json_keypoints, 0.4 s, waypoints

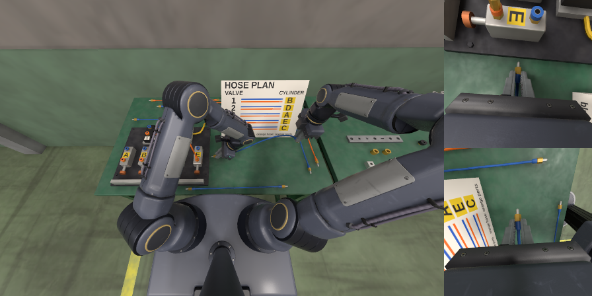R 396 -329 183, 0 4 -100, -100 0 0, 10. L 394 20 24, 0 53 -85, 100 1 0, 10. Base. Head 0 60. Camera 40 -2 714, 50 0 -87, 0 -100 0
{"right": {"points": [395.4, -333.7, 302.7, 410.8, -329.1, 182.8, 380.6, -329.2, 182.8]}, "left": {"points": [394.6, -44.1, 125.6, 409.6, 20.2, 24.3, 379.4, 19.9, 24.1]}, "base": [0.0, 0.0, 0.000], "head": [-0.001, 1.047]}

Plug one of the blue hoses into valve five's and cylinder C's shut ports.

{"right": {"points": [445.2, -219.5, 340.3, 454.6, -189.7, 224.0, 434.6, -190.2, 224.0]}, "left": {"points": [364.0, -13.1, 259.8, 373.6, 16.4, 143.4, 353.5, 15.9, 143.4]}, "base": [-0.1, 0.0, 0.000]}
